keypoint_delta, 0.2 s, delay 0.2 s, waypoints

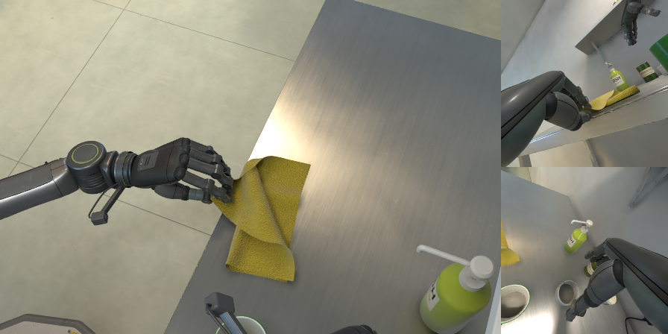R 73 745 136, 0 100 0, 93 0 38, 114, tips 18 -13 147, 25 124 148, 5 125 149, -15 125 145, -33 123 122. L -83 948 477, 85 48 -20, -49 87 0, 0, tips 18 -48 147, 25 -64 149, 5 -64 148, -15 -61 145, -33 -64 130. Camera 965, -3 87 49, 100 3 0

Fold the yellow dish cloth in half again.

R500500500500500500500500500 L508487502491509496493511496t502483494i499510497m500504499r500499500l501501500
